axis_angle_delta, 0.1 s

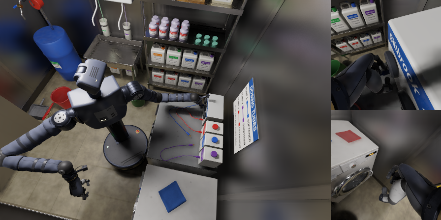R 437 -288 185, 9 23 -97, 93 -36 0, 17, tips 17 24 106, 17 69 107, 6 44 74, -10 40 66, -22 39 59. L 245 769 41, 47 19 -86, 74 -62 27, 16, tips 17 -25 106, 17 -69 108, 7 -43 74, -10 -41 65, -21 -39 59. Base. Camera 712 50 1303, -41 28 -87, 51 86 4

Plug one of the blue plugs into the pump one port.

right position: 0.0 0.0 0.0; gripper: 1.7; thumb: 0.0 0.0 0.0; index: 0.0 0.0 0.0; middle: 0.0 0.0 -0.1; ring: 0.0 0.0 -0.1; little: 0.1 0.0 0.0
left position: -0.5 -0.4 0.0; rotation: -0.05 0.03 1.00 0.5; thumb: -0.1 0.0 0.0; index: 0.0 -0.1 0.0; middle: 0.0 0.0 -0.1; ring: 0.0 0.0 0.0; little: 0.1 0.0 0.0
base: 0.0 0.0 0.0
